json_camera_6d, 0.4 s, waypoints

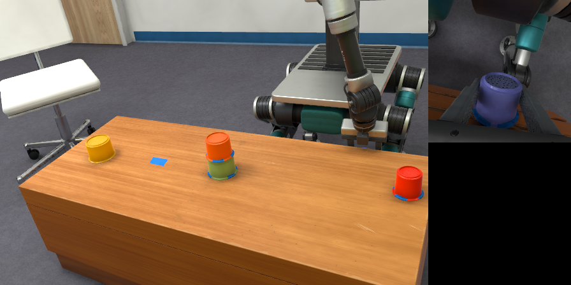R 489 58 1400, 25 68 69, 90 9 -42, 66. Camera 1118, -15 -86 -50
{"arm": {"position": [0.489, 0.058, 1.400], "rotation": [0.345, -0.731, 0.588, 0.904, 0.090, -0.418], "gripper": 0.066}}

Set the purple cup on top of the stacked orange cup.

{"arm": {"position": [0.458, -0.045, 1.333], "rotation": [0.317, -0.744, 0.588, 0.920, 0.089, -0.382], "gripper": 0.061}}
